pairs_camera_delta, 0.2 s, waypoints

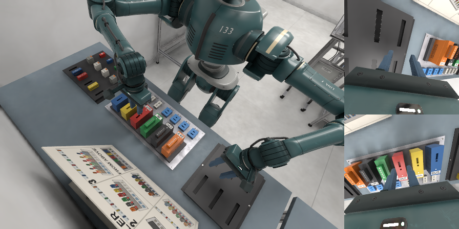R -134 -24 662, -11 54 83, -74 -60 29, 28. L 161 194 620, -52 44 73, -66 -75 -1, 46. Base. Camera 668, 11 -53 -84

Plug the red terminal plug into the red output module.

R: position x=-39 y=-28 z=+14 rotation rx=+0.2 ry=+0.0 rz=+0.0 | L: position x=+0 y=+0 z=+0 | base forward=+0 left=+0 turn_left=+0.0
